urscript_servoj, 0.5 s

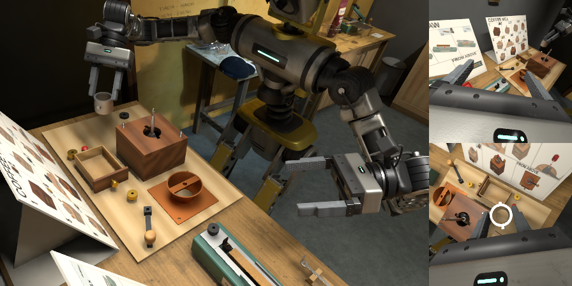R joints 53 56 -34 114 -104 84 4, 486 -223 184, 44 36 -82, 64 -77 1, 47. L joints 3 48 34 118 -78 74 -37, 423 319 262, 67 -69 -28, -74 -67 -11, 110. Torso joints 380. Base. Camera 854 452 643, -63 -49 -61, -70 70 16
servoj([0.9170, 0.9801, -0.5896, 1.9820, -1.8069, 1.4681, 0.0701]) # right
rq_move(145) # right
servoj([0.0462, 0.8361, 0.5963, 2.0617, -1.3658, 1.2929, -0.6534]) # left
rq_move(0) # left
set_torso([0.380])
set_base([0.000, 0.000, 0.0000])

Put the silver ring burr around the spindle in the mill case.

servoj([1.0144, 0.8915, -0.5926, 1.9574, -1.6013, 1.5725, -0.1841]) # right
rq_move(169) # right
servoj([0.0455, 0.8357, 0.5972, 2.0621, -1.3656, 1.2932, -0.6537]) # left
set_base([0.000, 0.000, -0.0003])
